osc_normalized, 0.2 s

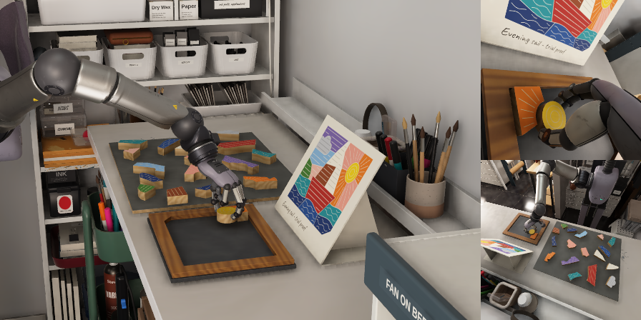R 529 -408 40, 0 0 -100, 56 -83 1, 37, tips 13 14 104, 20 64 105, 5 64 105, -8 36 47. Base. Camera 120 -1895 675, 27 91 -32, 96 -28 0

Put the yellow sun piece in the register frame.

[0.004, 0.001, -0.025, 0.000, 0.000, 0.000, 0.44, 0.000, 0.000, 0.000, 0.000, 0.000, 0.000, 0.000, 0.000, 0.000, 0.000, 0.000, 0.000, 0.000, 0.000, 0.000]
